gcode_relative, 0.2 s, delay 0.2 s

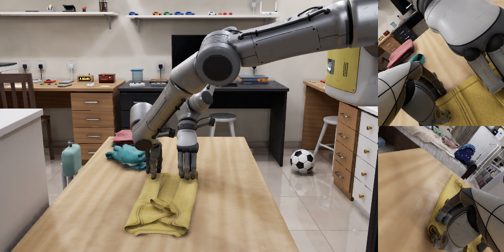R 526 -156 778, 0 10 -99, 5 99 10, 26, tips 15 31 133, 25 72 135, 6 75 135, -11 72 131. L 645 -163 777, 1 4 -100, 5 100 4, 30, tips 15 -29 134, 25 -75 135, 7 -75 135, -11 -73 132. Base. Camera 514 1005 1222, 1 -97 -24, -100 -2 0

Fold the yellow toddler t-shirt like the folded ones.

T1 G91 G1 X0.6 Y2.4 Z1.0 A0.0 B0.0 C0.0 S10.0
T1 M100 (thumb) 0.2 1.2 0.1
T1 M100 (index) 0.8 -1.4 0.0
T2 G91 G1 X0.4 Y3.4 Z0.4 A0.0 B0.0 C0.0 S20.3
T2 M100 (thumb) 0.6 -2.6 0.9
T2 M100 (index) 0.0 2.4 0.0
T2 M100 (middle) 0.0 4.2 0.0
T2 M100 (ring) 0.0 4.1 0.0
